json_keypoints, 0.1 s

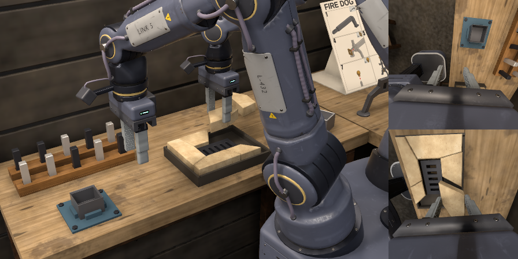R 479 44 95, 0 0 -100, 100 -4 0, 55. L 350 361 163, 0 0 -100, 100 -10 0, 50. Base. Camera -380 748 644, 71 -52 -47, -60 -80 -3
{"right": {"points": [479.2, 44.5, 215.5, 441.7, 46.0, 95.5, 516.7, 42.7, 95.4]}, "left": {"points": [349.7, 361.2, 283.1, 384.8, 357.8, 163.2, 315.3, 364.5, 163.0]}, "base": [0.0, 0.0, 0.000]}

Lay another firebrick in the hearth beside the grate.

{"right": {"points": [478.0, 48.4, 210.7, 447.4, 51.0, 90.5, 510.2, 45.5, 90.9]}, "left": {"points": [349.7, 361.1, 283.1, 384.8, 357.8, 163.2, 315.3, 364.6, 163.0]}}
